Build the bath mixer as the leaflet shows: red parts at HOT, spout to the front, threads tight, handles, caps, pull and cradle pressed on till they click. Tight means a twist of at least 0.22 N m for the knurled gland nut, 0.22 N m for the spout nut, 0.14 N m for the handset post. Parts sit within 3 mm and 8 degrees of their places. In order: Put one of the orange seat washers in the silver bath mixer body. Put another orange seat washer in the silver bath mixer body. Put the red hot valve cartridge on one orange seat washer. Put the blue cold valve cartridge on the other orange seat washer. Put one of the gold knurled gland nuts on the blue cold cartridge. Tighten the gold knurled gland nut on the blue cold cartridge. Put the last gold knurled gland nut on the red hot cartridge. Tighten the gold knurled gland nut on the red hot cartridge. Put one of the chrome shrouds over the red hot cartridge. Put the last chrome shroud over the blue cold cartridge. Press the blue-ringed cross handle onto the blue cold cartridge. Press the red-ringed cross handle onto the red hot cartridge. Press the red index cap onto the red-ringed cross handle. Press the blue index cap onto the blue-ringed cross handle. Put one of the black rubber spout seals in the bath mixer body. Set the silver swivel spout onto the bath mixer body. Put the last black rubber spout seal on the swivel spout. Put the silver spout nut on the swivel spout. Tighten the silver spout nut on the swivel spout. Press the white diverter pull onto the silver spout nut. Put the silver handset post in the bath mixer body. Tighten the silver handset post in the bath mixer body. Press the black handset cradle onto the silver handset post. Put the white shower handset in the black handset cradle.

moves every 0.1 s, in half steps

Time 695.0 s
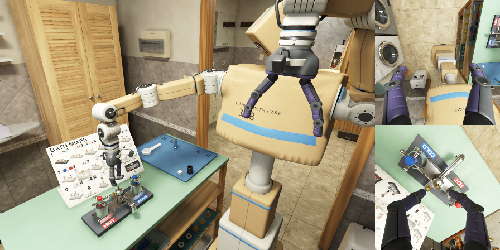C524 R426648435501600502505502400047t500468646i500531647e459565472 L551545355498600498422500562126t500575646i500426647e609488387

R545496543500492500500t500503500i500495499e489498576
R563504559500490500500t500511498i500485496e491488598
R577512572500490500500t500502500i500497500e496484599
R581516575500490498500t500499501i500504502e500480589
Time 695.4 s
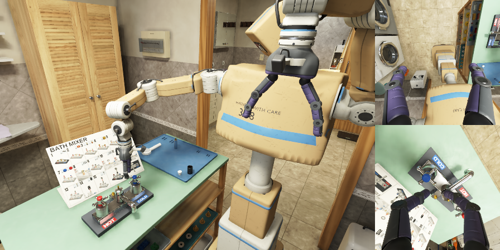C524 R437649446499600502512502401026t500477645i500519644e457563492 L551545356498600498422500562126t500575646i500426647e609487387

R583520575500490498500e508488582
R585524575500488498500e513498577 L504498498
R585528575500488498500t500499500i500502500
R583530573500488496500
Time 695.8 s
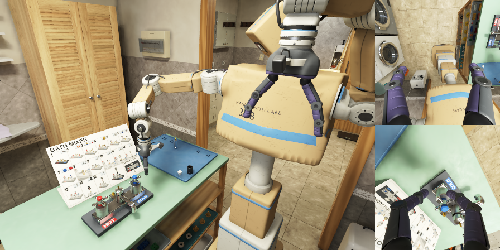C524 R454655462499600502520502402037t500473646i500527647e460562509 L551545355498600498422500562126t500575646i500426647e608488387

R579530573500488498500
R577530576500488498500
R575530576498490498500
R573532574498490498500
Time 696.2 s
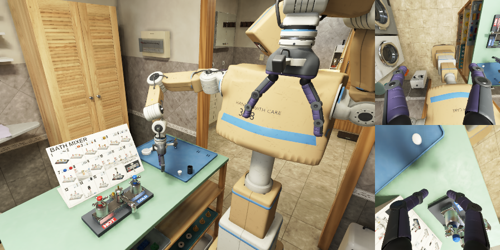C524 R470662478500600501528501404038t500473646i500527647e465561522 L551545355498600498422500562126t500575646i500426647e608488387

R573532572500490500500
R575534572500488500500
R570534566498488498500
R564536563498490498500
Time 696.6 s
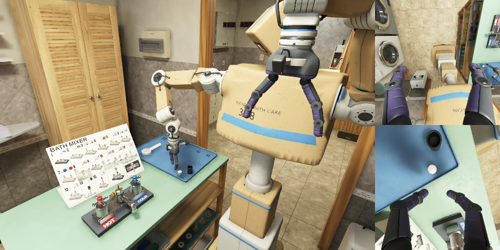C524 R485670493500600501536501407038t500473646i500527646e469560530 L551545355498600498422500562126t500575646i500426647e608488387

R543536543500494500500 L504498502
R525534521
R511526507
R504516500
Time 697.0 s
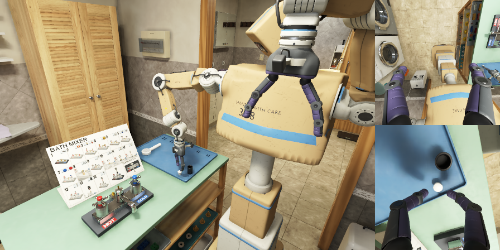C524 R491678499500600501539501408038t500473646i500527646e469564529 L551545355498600498422500562126t500575646i500426647e608488387

R502506500
hold
hold
hold
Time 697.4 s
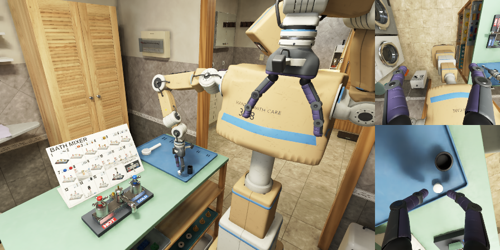C524 R491679499500600501539501408038t500473646i500527646e469565529 L551545355498600498422500562126t500575646i500426647e608488387

hold
R502498500
hold
R502500498
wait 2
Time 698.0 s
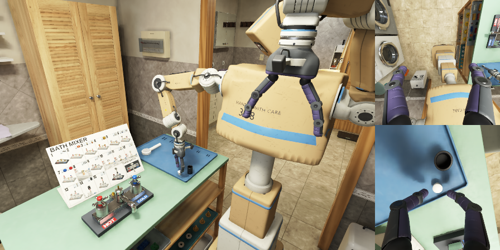C524 R491680499500600501539501408038t500473646i500527647e469565528 L551545355498600498422500562126t500575646i500426647e608488387

hold
R504510502
R504522502t500504500i500496500
R504528500t500505499i500492498
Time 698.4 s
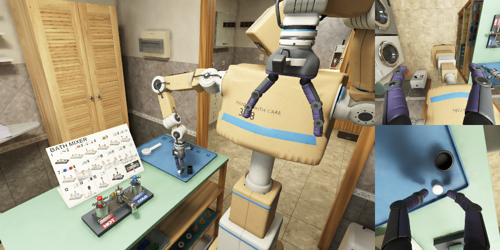C524 R491682499500600501539501408037t500473646i500527646e469567527 L551545355498600498422500562126t500575646i500426647e608488387

R504524500t500503500i500496500
R504514500t500507498i500490497
Rt500500501i500500501
Ri500502501
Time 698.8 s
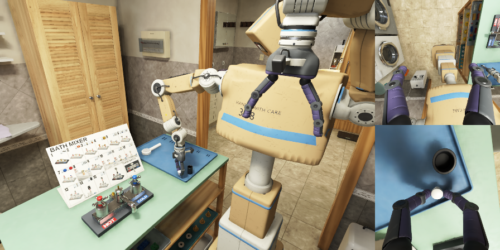C524 R491686499500600501539501408023t500479645i500519645e468570525 L551545355498600498422500562126t500575646i500426647e608488387

Rt500499501i500502501
Rt500509497i500488496
Rt500505500i500496501
R502498500t500501500i500501501
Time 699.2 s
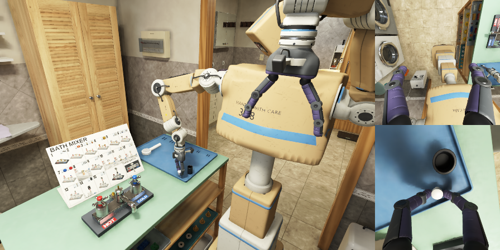C524 R491686499500600501539501408020t500481645i500518646e468570525 L551545355498600498422500562126t500575646i500426647e608488387

Rt500506498i500491497
R502498500t500514494i500478490
Rt500520491i500471485
Ri500473486
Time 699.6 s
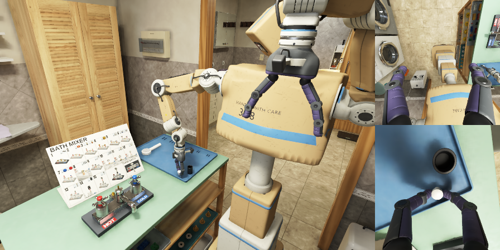C524 R491686499500600501539501408017t500482645i500516645e468570525 L551545355498600498422500562126t500575646i500426647e608488387

Rt500520491i500472486
hold
hold
R500480500t500519492
R497462494
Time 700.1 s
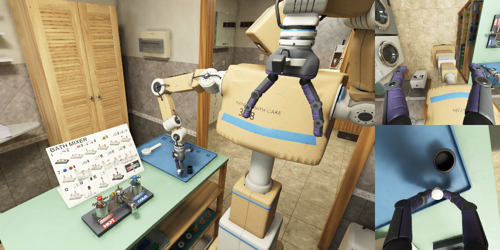C524 R491684499500600501539501408017t500483645i500516645e469569526 L551545355498600498422500562126t500575646i500426647e608488387

R484448480500504500500
R468440466500510500500
R450442450500512500500
R436444439500514500500
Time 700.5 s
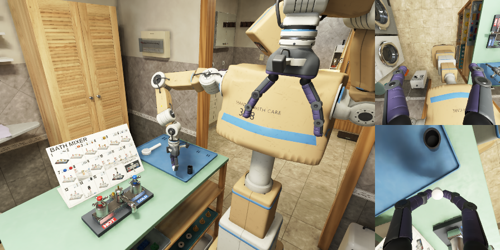C524 R482672490500600500533500405017t500483645i500516645e468562528 L551545355498600498421500562126t500575646i500426647e608488387

R430446436500516500500
R430448436502518500500
R436448435502518500500
R436448435502516502500e477498454
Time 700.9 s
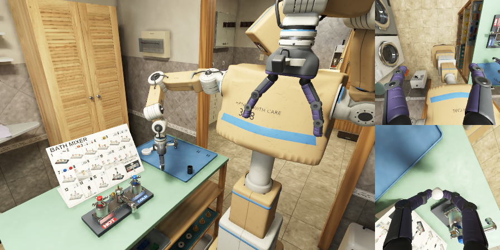C524 R467661476501600500520500402017t500483645i500516645e465562522 L551545355498600498422500562126t500575646i500426647e608488387

R436450435500516502500e476494448
R436452433500516500500e478498446
R436454431500518500500e479502442
R438456433500518502500e478496432
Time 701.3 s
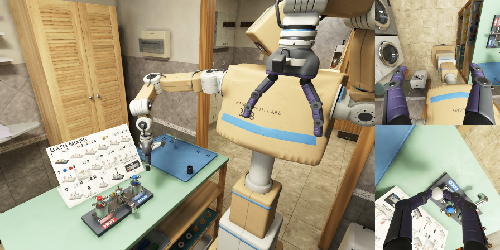C524 R453652462501600500508500400017t500483645i500516645e460561512 L551545355498600498422500562126t500575646i500426647e608488387

R436460431500518502500e479484426
R433464429502516500500e482476414
R431468426500516502500e485468405
R429472428500518502500e490470398
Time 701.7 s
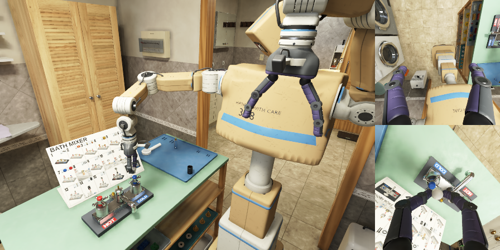C524 R438645446501600501495501400017t500483645i500516645e457556495 L551545355498600498422500562126t500575646i500426647e608487387

R429474430500518502500e504472393
R434480435500518502500e511484388
R454498455500512504500
R480518480
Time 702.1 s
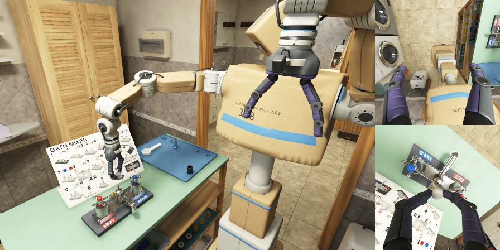C524 R425643435502600501484501401017t500483645i500516645e458552474 L551545355498600498422500562126t500575646i500426647e608488387

R496524496
R502518502
R502508502
hold
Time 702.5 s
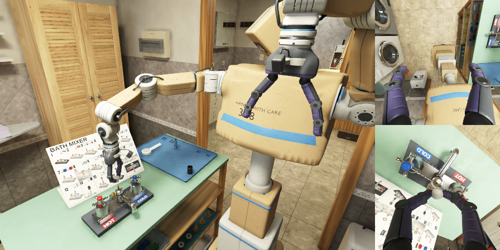C524 R424647435501600501485501401017t500483645i500516645e459555471 L551545356498600498422500562126t500575646i500426647e608488387

hold
hold
R506496501
hold
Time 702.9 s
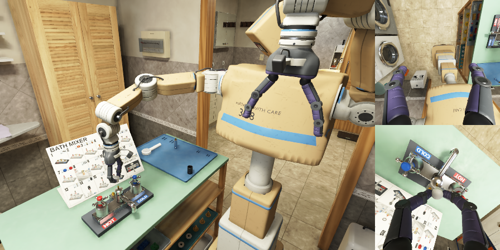C524 R425647434501600501485501401017t500483645i500516645e459555471 L551545355498600498422500562126t500575646i500426647e608488387

hold
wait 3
R506494503
hold
hold
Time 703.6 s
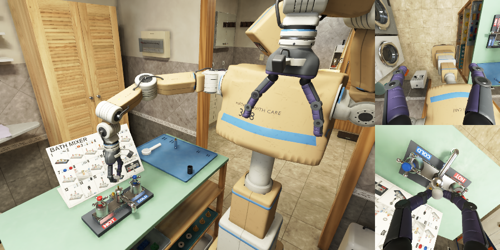C524 R425647435501600501485501401017t500483645i500516645e459555472 L551545355498600498422500562126t500575646i500426647e608488387

hold
R506508501
R508520503
R508520503
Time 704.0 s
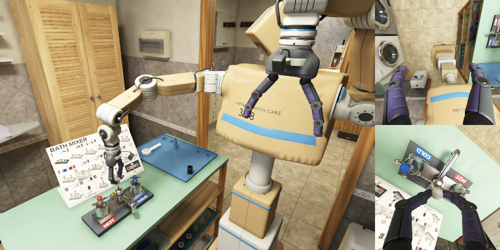C524 R425650435501600501485501401017t500483645i500516645e459557472 L551545355498600498422500562126t500575646i500426647e608488387

R506514501
R504506502
R504500502
hold
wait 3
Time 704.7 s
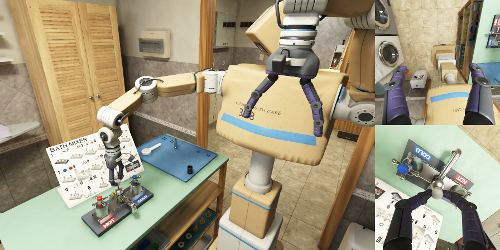C524 R425652435501600501485501401017t500483645i500516645e459558471 L551545355498600498422500562126t500575646i500426647e608488387

R502498502
R502500502
R504504502
R504506502
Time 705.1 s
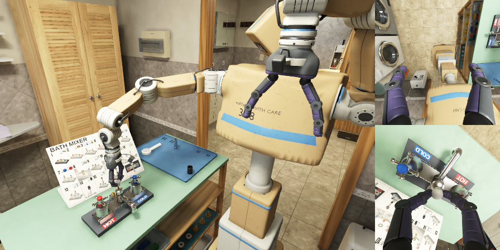C524 R425653435501600501485501401017t500483645i500516645e459559471 L551545355498600498422500562126t500575646i500426647e608488387

R504506502
R504504500
R504506502
R504506502
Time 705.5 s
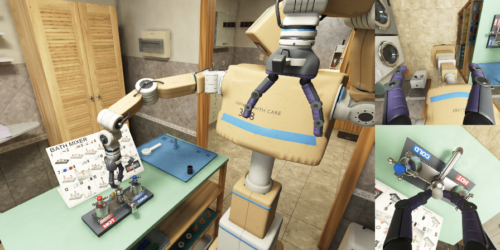C524 R425655435501600501485501401017t500483645i500516645e459560470 L551545355498600498422500562126t500575646i500426647e608488387

R504506502
R506506501
R506506501
R506504501
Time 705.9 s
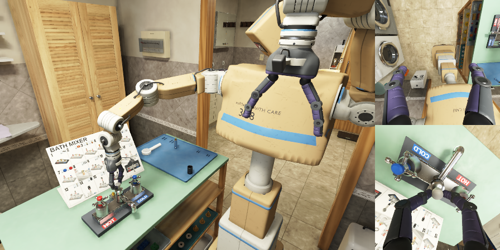C524 R425657435500600501485501401017t500483645i500516645e460561469 L551545355498600498422500562126t500575646i500426647e608488387

hold
hold
R504496502
hold
hold
